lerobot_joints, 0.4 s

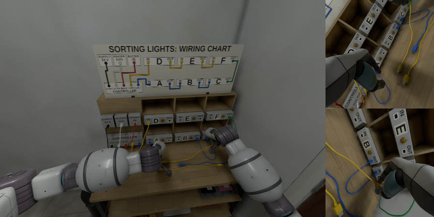R joints 36 32 -17 108 10 -76 -10, 744 -351 121, 24 -51 -83, 93 37 4, 3, tips 21 40 153, 24 72 155, 9 56 79. L joints 68 38 -79 120 9 -82 52, 649 46 103, 32 27 -91, -90 39 -20, 14, tips 21 -34 153, 23 -82 155, 9 -55 93. Torso joints 540. Base. Head 0 29. Camera 156 0 695, 88 0 -48, 0 -100 0
{"right_j1.pos": 35.7, "right_j2.pos": 32.3, "right_j3.pos": -16.8, "right_j4.pos": 108.1, "right_j5.pos": 9.9, "right_j6.pos": -76.1, "right_j7.pos": -10.3, "right_grip.pos": 3, "right_thumb_x.pos": 21.5, "right_thumb_y.pos": 40.4, "right_thumb_z.pos": 153.1, "right_index_x.pos": 24.4, "right_index_y.pos": 72.4, "right_index_z.pos": 155.1, "right_middle_x.pos": 9.1, "right_middle_y.pos": 56.2, "right_middle_z.pos": 79.3, "left_j1.pos": 68.4, "left_j2.pos": 37.6, "left_j3.pos": -78.9, "left_j4.pos": 119.6, "left_j5.pos": 9.0, "left_j6.pos": -81.9, "left_j7.pos": 51.9, "left_grip.pos": 11, "left_thumb_x.pos": 21.5, "left_thumb_y.pos": -34.3, "left_thumb_z.pos": 153.3, "left_index_x.pos": 22.9, "left_index_y.pos": -81.7, "left_index_z.pos": 154.7, "left_middle_x.pos": 8.6, "left_middle_y.pos": -54.6, "left_middle_z.pos": 92.8, "t1.pos": 539.7, "forward.pos": 0.0, "left.pos": 0.0, "turn_left.pos": 0.0, "pan.pos": -0.1, "tilt.pos": 28.7}

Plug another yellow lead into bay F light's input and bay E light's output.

{"right_j1.pos": 35.6, "right_j2.pos": 33.0, "right_j3.pos": -16.4, "right_j4.pos": 108.2, "right_j5.pos": 11.4, "right_j6.pos": -75.3, "right_j7.pos": -11.4, "right_grip.pos": 0, "right_thumb_x.pos": 22.7, "right_thumb_y.pos": 46.1, "right_thumb_z.pos": 151.8, "right_index_x.pos": 25.2, "right_index_y.pos": 66.9, "right_index_z.pos": 153.5, "right_middle_x.pos": 9.1, "right_middle_y.pos": 56.2, "right_middle_z.pos": 79.4, "left_j1.pos": 68.1, "left_j2.pos": 29.8, "left_j3.pos": -78.2, "left_j4.pos": 113.7, "left_j5.pos": 8.5, "left_j6.pos": -93.9, "left_j7.pos": 56.3, "left_grip.pos": 12, "left_thumb_x.pos": 21.6, "left_thumb_y.pos": -34.0, "left_thumb_z.pos": 153.3, "left_index_x.pos": 22.6, "left_index_y.pos": -82.1, "left_index_z.pos": 154.7, "left_middle_x.pos": 8.6, "left_middle_y.pos": -54.6, "left_middle_z.pos": 92.9, "t1.pos": 539.5, "forward.pos": 0.1, "left.pos": 0.0, "turn_left.pos": 0.0, "pan.pos": -0.1, "tilt.pos": 28.7}
